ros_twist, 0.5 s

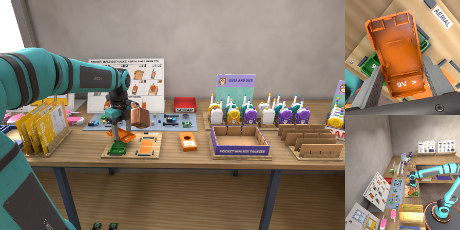R 338 305 60, -1 1 -100, 93 38 -1, 57. Base. Camera 97 -479 523, 47 77 -43, 85 -53 -2

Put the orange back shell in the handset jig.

twist: {linear: {x: 0.081, y: -0.083, z: -0.006}, angular: {x: 0.00, y: 0.00, z: -1.19}}
gripper: {position: 0.051}
cmd_vel: {linear: {x: 0.000, y: 0.000}, angular: {z: 0.000}}
